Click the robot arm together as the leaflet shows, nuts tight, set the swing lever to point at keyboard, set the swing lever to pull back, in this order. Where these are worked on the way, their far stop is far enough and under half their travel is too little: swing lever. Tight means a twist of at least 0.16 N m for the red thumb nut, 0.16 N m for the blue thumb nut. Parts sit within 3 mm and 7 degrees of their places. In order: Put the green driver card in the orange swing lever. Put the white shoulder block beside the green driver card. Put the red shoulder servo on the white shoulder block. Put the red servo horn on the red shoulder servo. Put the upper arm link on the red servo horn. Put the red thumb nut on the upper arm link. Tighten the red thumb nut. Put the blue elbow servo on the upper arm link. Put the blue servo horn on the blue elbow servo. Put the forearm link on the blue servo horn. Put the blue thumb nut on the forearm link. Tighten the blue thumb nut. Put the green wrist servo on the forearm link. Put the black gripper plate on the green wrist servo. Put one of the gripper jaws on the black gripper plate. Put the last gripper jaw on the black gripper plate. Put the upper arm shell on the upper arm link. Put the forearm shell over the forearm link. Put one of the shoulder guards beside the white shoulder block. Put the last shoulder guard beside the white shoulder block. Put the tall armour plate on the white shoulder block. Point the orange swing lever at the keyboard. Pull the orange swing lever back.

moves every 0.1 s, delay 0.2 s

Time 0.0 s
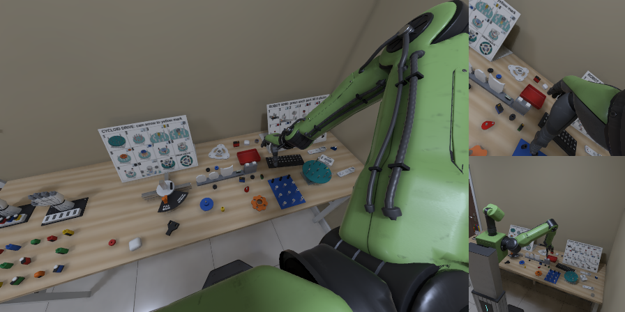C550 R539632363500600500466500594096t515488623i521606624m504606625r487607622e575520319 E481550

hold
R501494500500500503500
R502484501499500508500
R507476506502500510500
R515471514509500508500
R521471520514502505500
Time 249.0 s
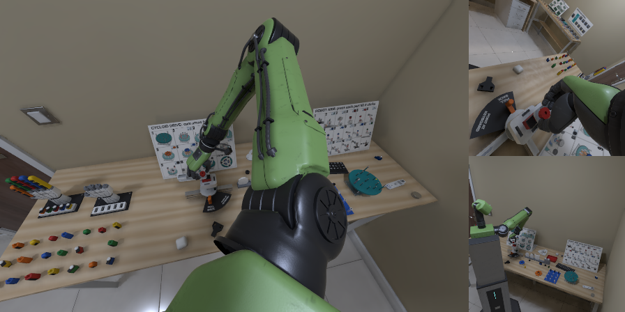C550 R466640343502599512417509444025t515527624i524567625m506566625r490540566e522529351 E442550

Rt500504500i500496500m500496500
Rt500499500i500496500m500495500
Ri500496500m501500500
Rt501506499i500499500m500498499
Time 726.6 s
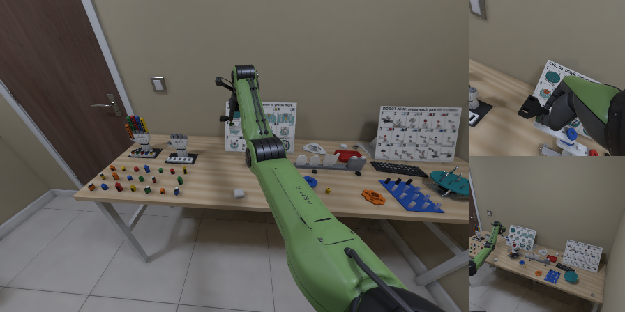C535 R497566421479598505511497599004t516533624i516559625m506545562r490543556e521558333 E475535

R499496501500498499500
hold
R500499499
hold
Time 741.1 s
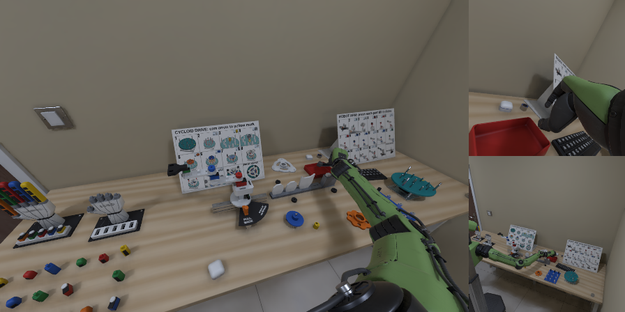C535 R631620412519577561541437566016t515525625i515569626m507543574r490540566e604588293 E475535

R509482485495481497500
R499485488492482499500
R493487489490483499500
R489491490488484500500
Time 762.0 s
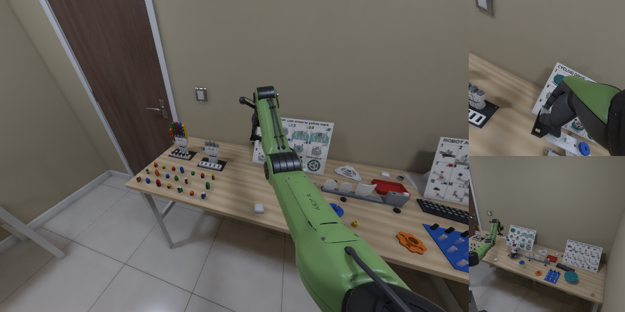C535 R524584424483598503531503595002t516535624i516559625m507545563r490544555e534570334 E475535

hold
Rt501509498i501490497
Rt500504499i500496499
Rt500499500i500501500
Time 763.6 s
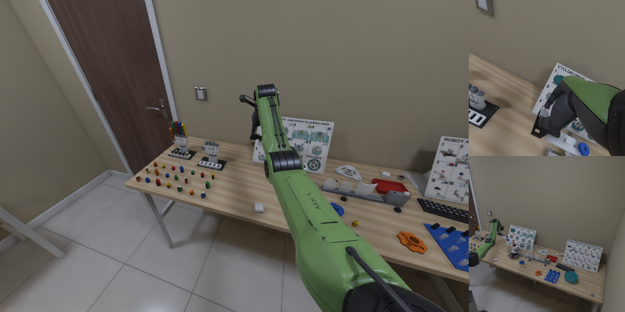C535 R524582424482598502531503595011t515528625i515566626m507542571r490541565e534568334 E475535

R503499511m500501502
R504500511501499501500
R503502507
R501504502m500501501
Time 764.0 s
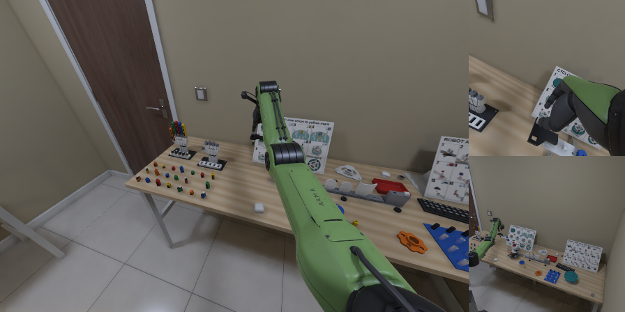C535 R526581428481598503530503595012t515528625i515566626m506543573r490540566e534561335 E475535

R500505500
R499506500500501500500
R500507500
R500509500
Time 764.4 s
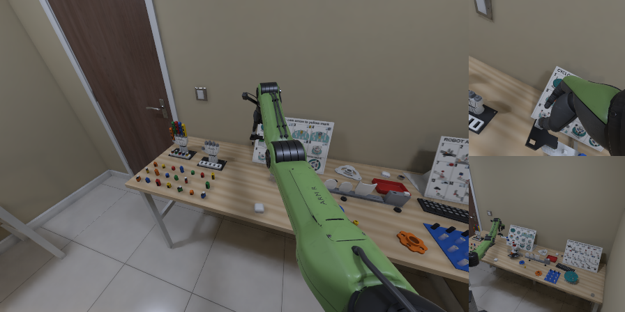C535 R526582428481598503530503595012t515528625i515566626m506543574r490540566e535562335 E475535

hold
R500506501t498499500
R500500501
R500493501500499500500t497498500
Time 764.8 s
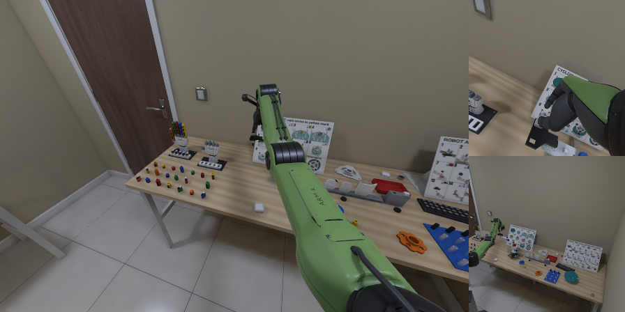C535 R526583429481598503530503595011t517529624i515566626m506543574r490540566e535563335 E475535

R500492501
hold
Rt501500500
hold
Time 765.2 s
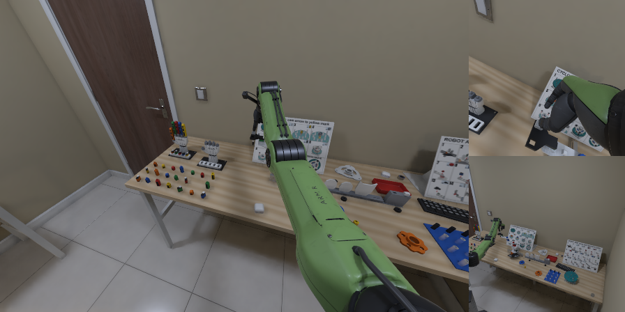C535 R526581428481598503530503596013t514527624i515566626m506543574r490540566e535560335 E475535

hold
R500493500500500501500
R501484500500500502500
R513488499499504503500
R528502498498509503500
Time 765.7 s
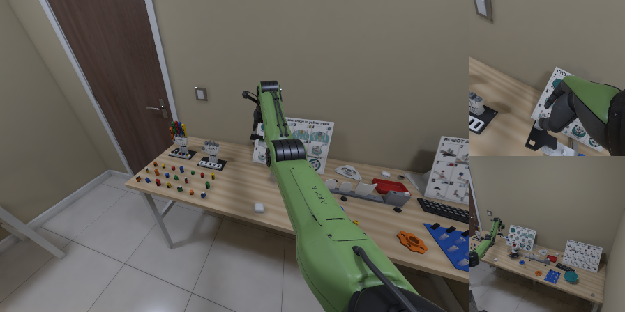C535 R526579428480598503530503595013t515527624i515566626m506543574r490540566e535558335 E475535

R540517497496513503500
R544523496495514502500
R544524494496514501500
R544523492496514501500
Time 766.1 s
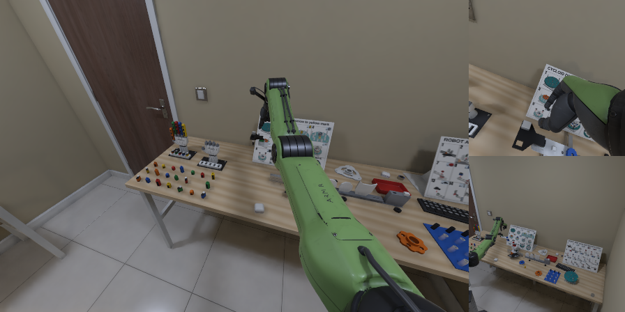C535 R538581428476597502542508590013t515527624i515566626m506543574r490540566e541559335 E475535

R544522490496514500500
R545521489496514500500
R545521488496514500500
R545519486497515500500
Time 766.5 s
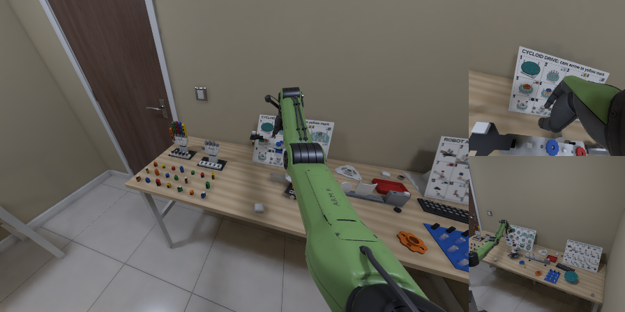C535 R556591424476597501559514579013t515527624i515566626m506543574r490540566e550565334 E475535

R542517485497514499500
R539514486498512499500
R525509490499508499500
R510503495
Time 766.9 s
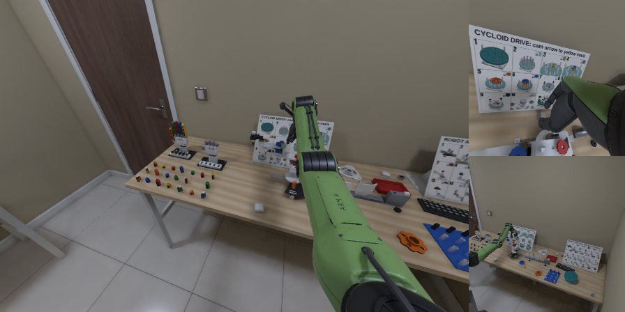C535 R574598419476597502574517565013t515527624i515566626m506543574r490540566e559569331 E475535

hold
hold
hold
hold
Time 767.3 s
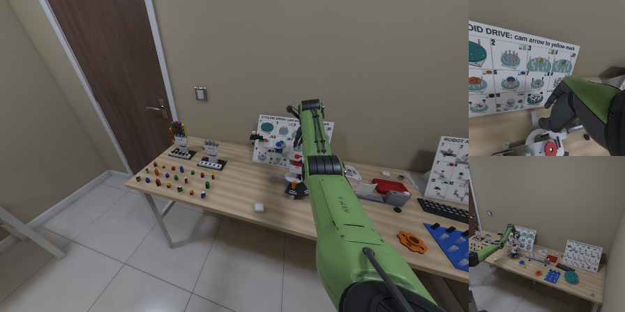C535 R579600418477597502578517561013t515527624i515566626m506543574r490540566e560570331 E475535

hold
R499500499500500500500
hold
hold
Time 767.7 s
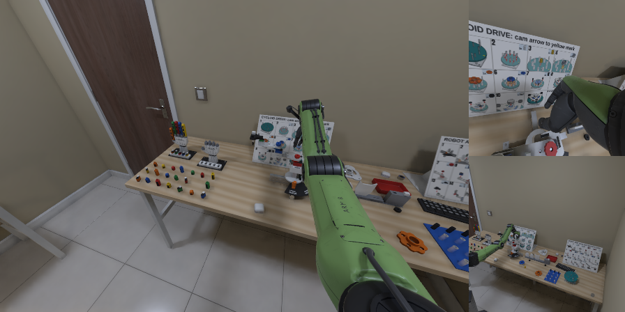C535 R579600417477597502578517561013t515527624i515566626m506543574r490540566e560571331 E475535

hold
R500499500
R500493500e500493500
R500484500e500484500
R500478500e500479500
R500481499e500480500
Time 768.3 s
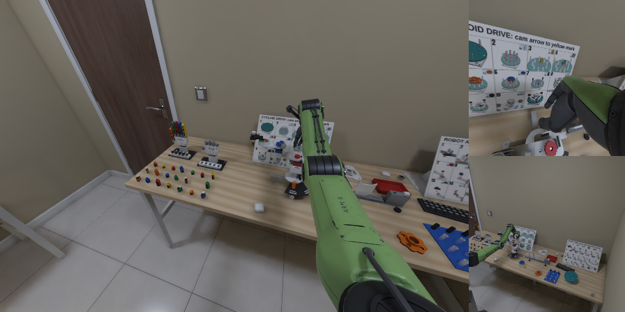C535 R579599417477597502578517561013t515527624i515566626m506543574r490540566e560569331 E475535

R500489500e500488500
hold
R499500500
hold
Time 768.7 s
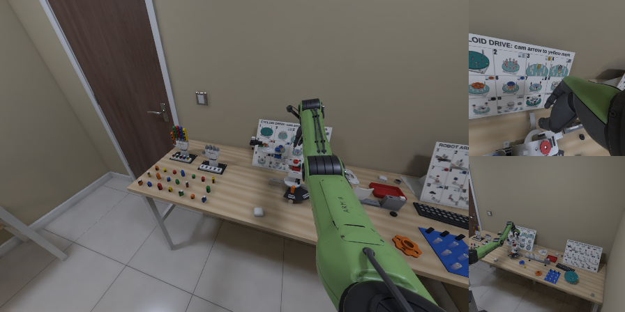C535 R579599418477597502578517561013t515527624i515566626m506543574r490540566e560570331 E475535

hold
hold
B500500497
B500500486
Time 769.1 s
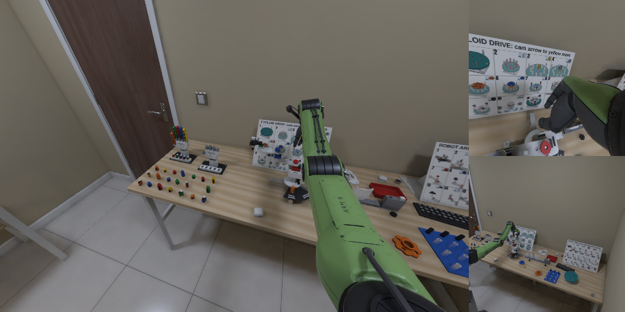C535 R579599417477597502578517561013t515527624i515566626m506543574r490540566e560571331 E475535

B500500470
R503499499 B500500455
R504499499 B500500443
B500500433
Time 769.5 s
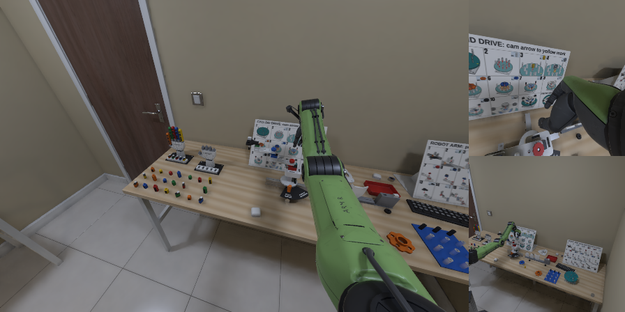C535 R579599417478597502578516561013t515527624i515566626m506543574r490540566e563571330 E475535

R501500499 B500500426
B500500424
B500500426
B500500432
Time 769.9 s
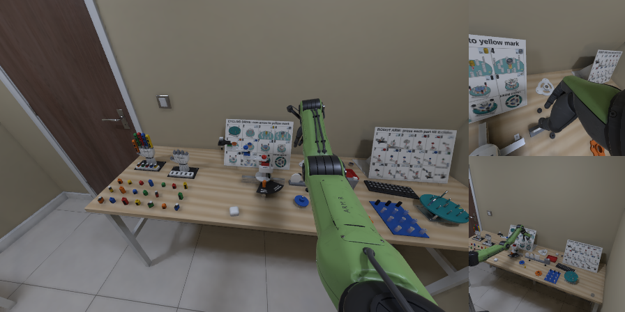C535 R580599417478597502578517561013t515527624i515566626m506543574r490540566e564570329 E475535

R499499500500500500500 B500500440
R498499500 B500500451
B500500465
R498500500 B500500481
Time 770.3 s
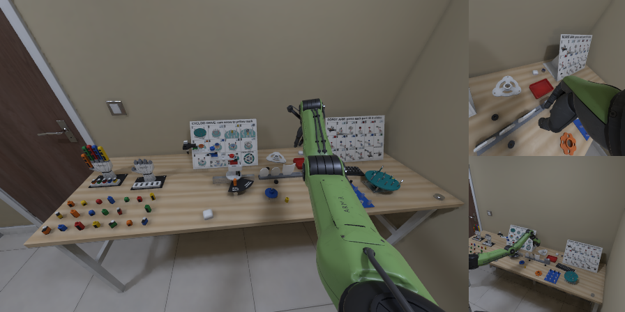C535 R580599417477597502578517561013t515527624i515566626m506543574r490540566e562570330 E475535

R497500500 B503500495
R496500501 B514500505
B530500510
B544501514
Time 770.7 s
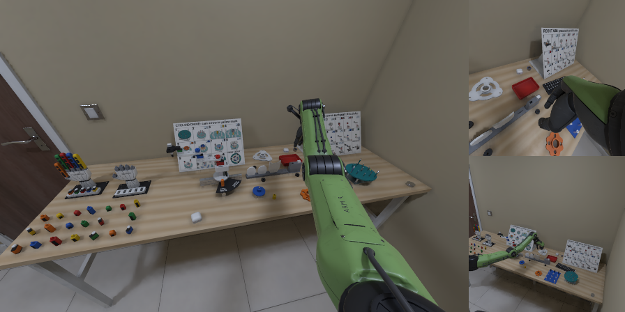C535 R579599418477597502578517561013t515527624i515566626m506543574r490540566e559570333 E475535

B554501517
B559501518
B560501516
R501499498500500500500 B555501516
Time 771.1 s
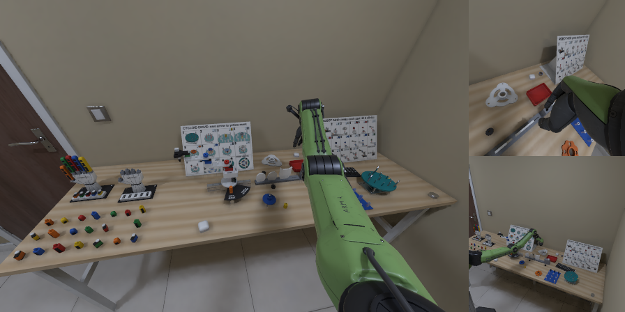C535 R579599417477597502578517561013t515527624i515566626m506543574r490540566e558570334 E475535

B545501513
B532500509
B517500504
hold
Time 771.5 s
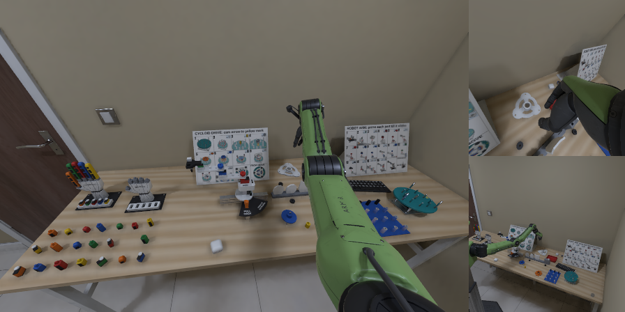C535 R579600417477597502578517561013t515527624i515566626m506543574r490540566e560570331 E475535

hold
hold
hold
hold
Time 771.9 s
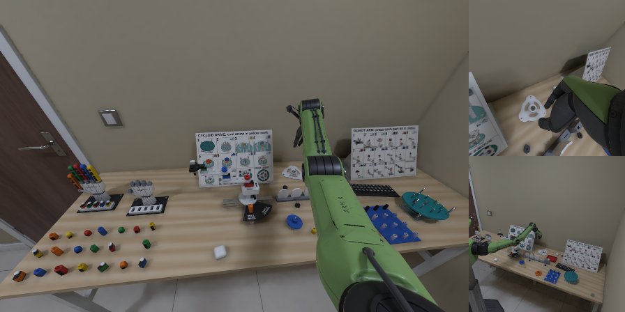C535 R579599417477597502578517561013t515527624i515566626m506543574r490540566e560571331 E475535

hold
hold
E496500
E476502
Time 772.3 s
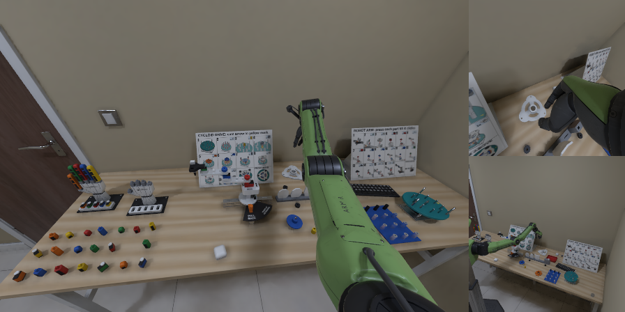C535 R579599417477597502578517561013t515527624i515566626m506543574r490540566e560570331 E475535

E446505
E415508
E399510
E405510
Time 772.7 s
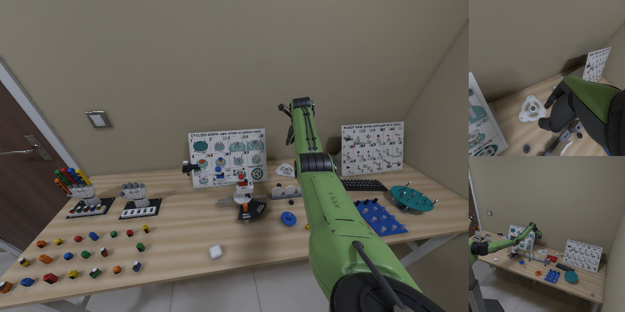C536 R556599425477597499570517570013t515527624i515566626m506543574r490540566e547570337 E468536

E431507
hold
hold
hold
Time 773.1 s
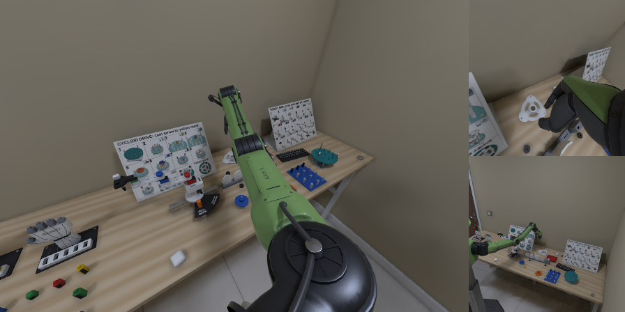C538 R480598432479597491540517590013t515527624i515566626m506543574r490540566e505569347 E447538

hold
hold
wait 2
R500503500e500503500
R500509500e500509500
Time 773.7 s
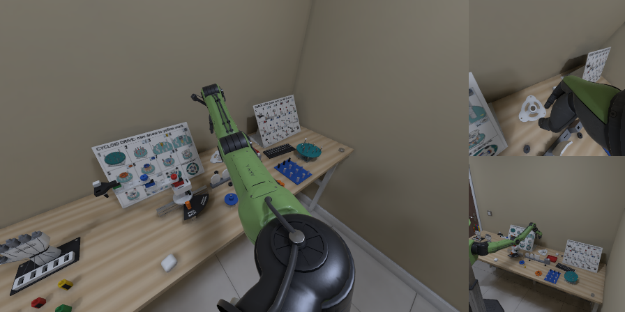C538 R474598431479597490537517591013t515527624i515566626m506543574r490540566e500569347 E445538

R500515500e500515500
R500514500e500515500
hold
R500501499
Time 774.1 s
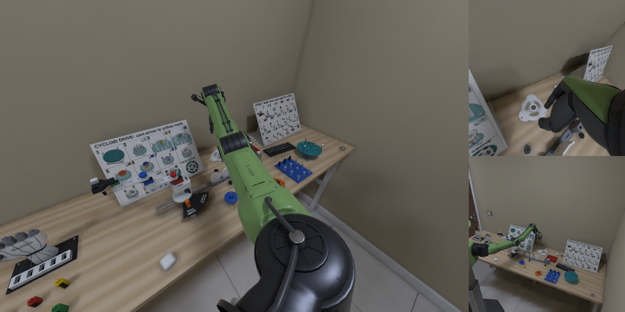C538 R474598431479597490537517591013t515527624i515566626m506543574r490540566e501569347 E445538

R500499499
hold
hold
R511509502500503499500t500496500i500504500
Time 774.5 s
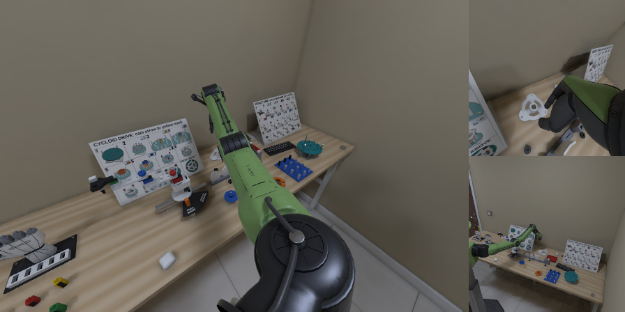C538 R474598431479597490537517591013t515527624i515566626m506543574r490540566e501569347 E445538

R524517504499507498500
R535524505499510497500
R540526505499511496500
R542525504499512496500
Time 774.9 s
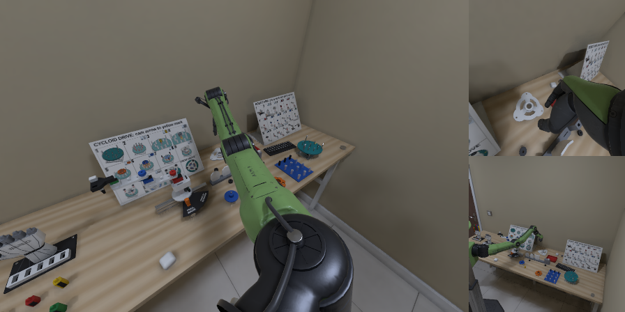C538 R482604433481598491545517588018t515524624i515570626m506544574r490540566e504572347 E445538

R543523504500512495500
R544522503501512495500
R546521502501511495500
R547518501501511495500
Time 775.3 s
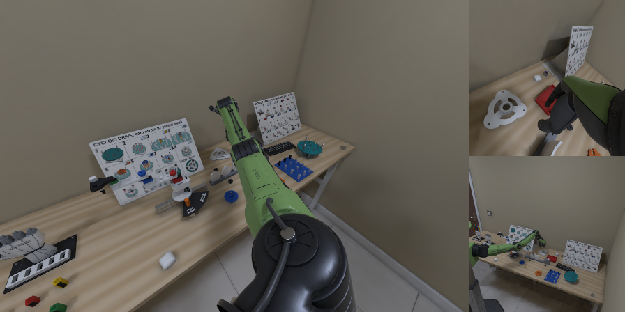C538 R500614435486599494560513579018t515523624i515570626m506544574r490540566e513577348 E445538

R547516500501512494500
R547514499502512494500
R547512499502511494500
R543510498502510495500
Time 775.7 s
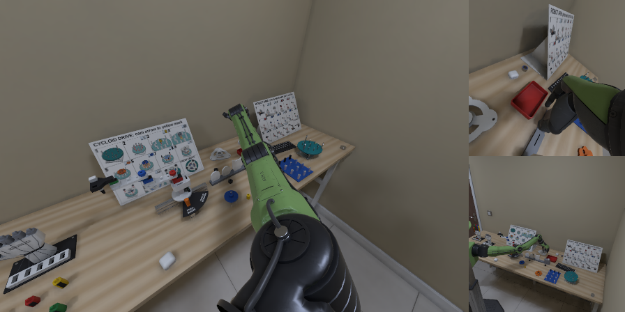C538 R520621435493600497573507568018t515523624i515570626m506544574r490540566e522580347 E445538

R536508498502508495500
R522510498501505497500
R510513499501502498500
R503510499
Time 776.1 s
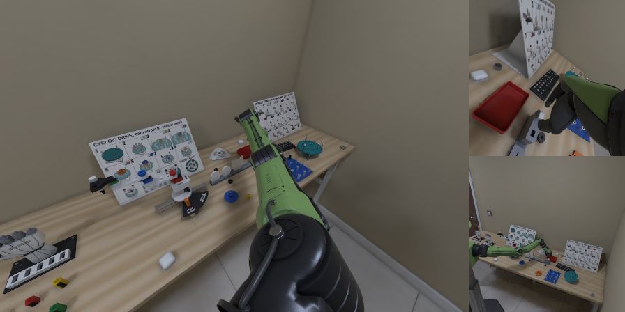C538 R535626435499600500581501559018t515523624i515570626m506544574r490540566e528581346 E445538

hold
hold
hold
hold
hold
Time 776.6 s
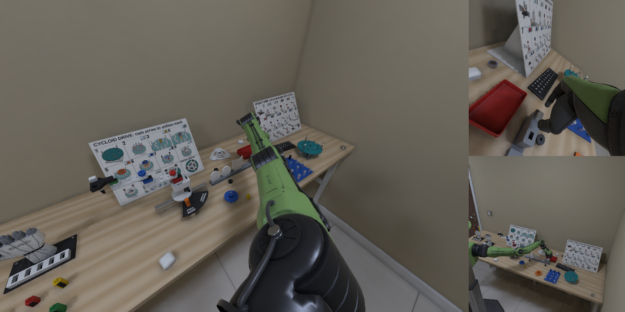C538 R536628435500600501581500558018t515523624i515570626m506544574r490540566e528582346 E445538

R499499500
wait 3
R500502500
R500508500e500508500
R500515500e500516500
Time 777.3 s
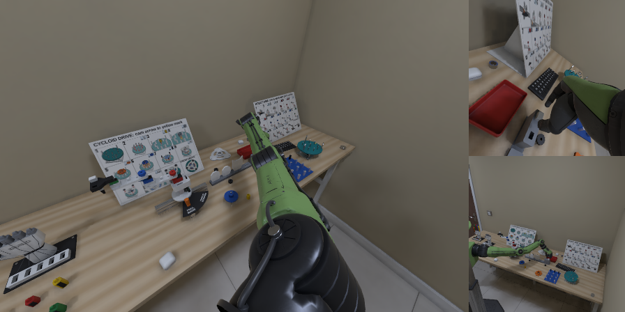C538 R536628435500600501581500559018t515523624i515570626m506544574r490540566e528582346 E445538

R499517500e500518500
R500511500e500512500
hold
hold
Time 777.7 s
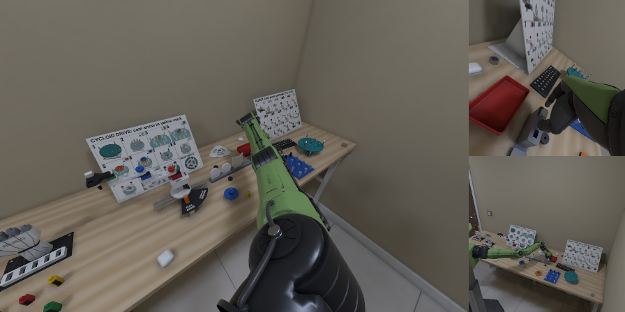C538 R536628435500600501581500559018t515523624i515570626m506544574r490540566e528582346 E445538

hold
hold
hold
Rt500505500i500494500
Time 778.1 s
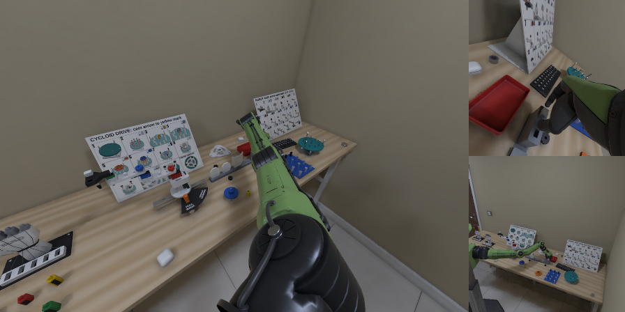C538 R536628435500600501581500558019t515523624i515570626m506544574r490540566e528582346 E445538

hold
Rt500505500i500494500
Rt500504500i500494500
Rt500504500i501494500
Rt500504500i500498499
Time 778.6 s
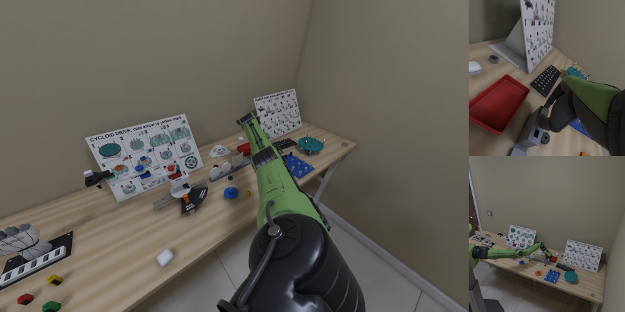C538 R536628435500600501581500558011t515528624i515564626m506544574r490540566e528582346 E445538

Rt500504500i500499499
Rt500501500i501494499
Rt500504499i501490498m500500499r500500499
Rt501506498i502487497m500500497r500500497
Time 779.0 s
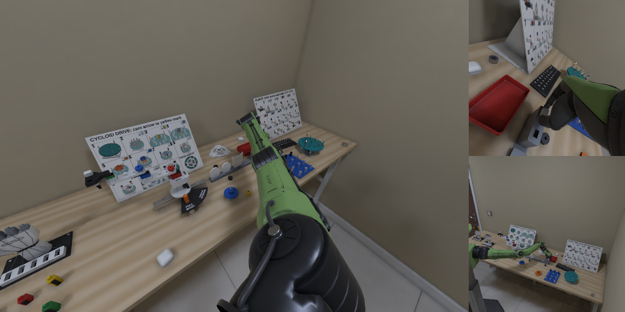C538 R536628435500600501581500558007t515532625i515563626m506544574r490540566e528582346 E445538

Rt500506498i501489497m500500497
Rt501508498m500500497r500500497
Rt501509497i502489496m500500497r500500497
Rt501510497i502488496m500500497
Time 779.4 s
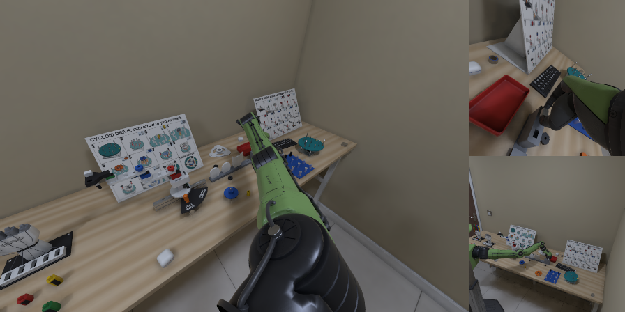C538 R536628435500600501581500558006t515532624i515560626m506544572r490540563e528582346 E445538

Rt501511497i502487496m500500497r500500497
R499498500
R499493500m500500497r500501497e499492500
R499484500e499483500
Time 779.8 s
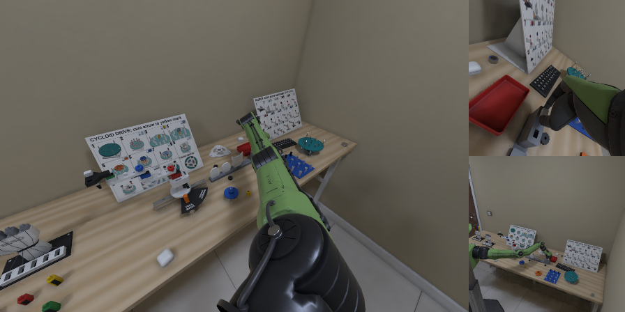C538 R536628435500600501581499558005t515532624i515560626m506544568r490540560e528582346 E445538

R499475499m500500497r500501498e500476500
R499472499e500475500
R500471499m500501498r500501499e500475501
R500474500e500476501
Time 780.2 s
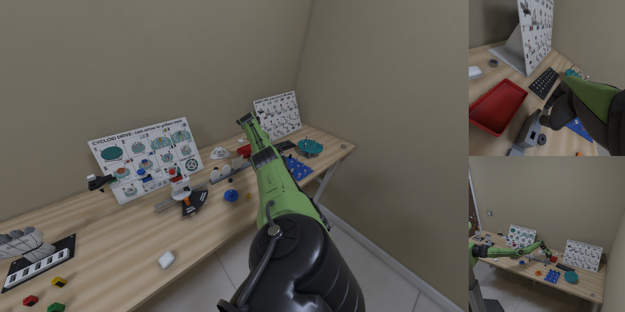C538 R536628435500600501581500559005t515532624i515560626m507544565r490541557e528581346 E445538

R500480500e499478500
R500489500e499485500
hold
hold
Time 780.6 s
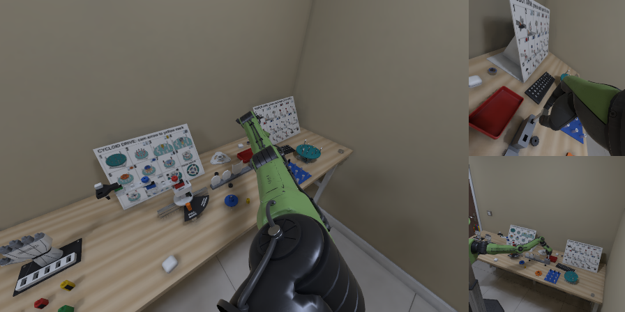C538 R536627435500600501581500559006t515532624i516560626m507545563r490542556e528582346 E445538

hold
hold
R500497499
R500489500
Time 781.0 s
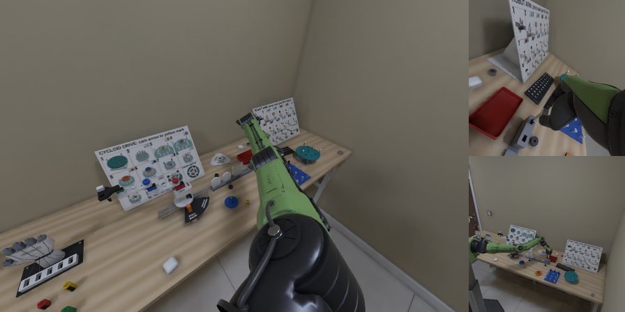C538 R536628435500600501581500559006t515532624i516560626m507545563r490542556e528582346 E445538

R503480501501500500500
R513472507506499497500
R524469513511498493500
R528469516514496491500
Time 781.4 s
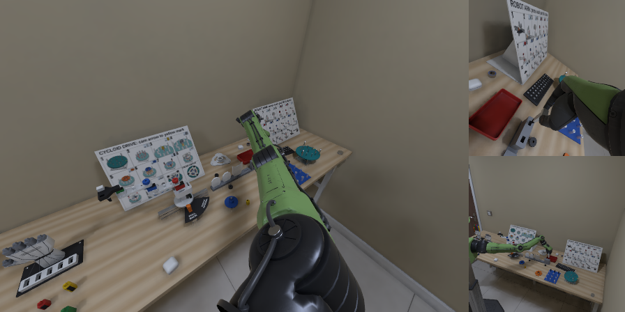C538 R537623436500600502581499559006t515532624i516560626m507545563r490542556e530581346 E445538

R526470517515495490500
R522469516515493490500
R517467515514492490500
R511466513514491490500
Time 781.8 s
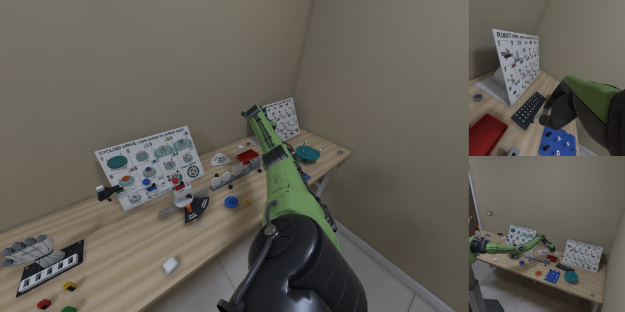C538 R548610443512597522576476561006t515532624i516560626m507545563r490542556e540580345 E445538

R506466512513490490500
R500466510513489490500
R496466509512489490500
R490467507511488490500
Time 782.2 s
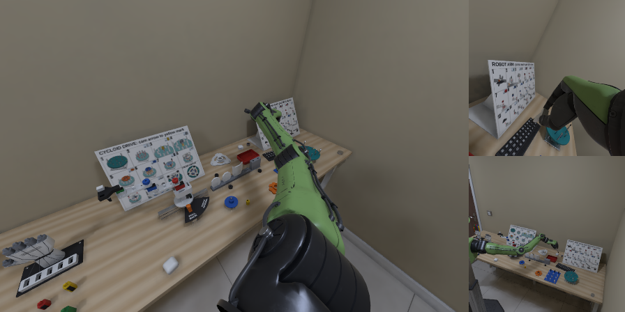C538 R553595450522588542562454563006t515532624i516560626m507545563r490542556e549578343 E445538

R485469506510487490500
R480472504509486490500
R476474503508485491500
R471477501507485491500
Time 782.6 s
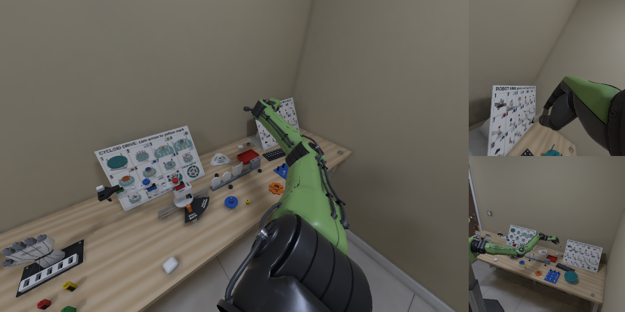C538 R548582453525577559543436564006t515532624i516560626m507545563r490542556e556573341 E445538

R468480498506485491500
R465484496505484491500
R463488495504484491500
R460492493503483491500
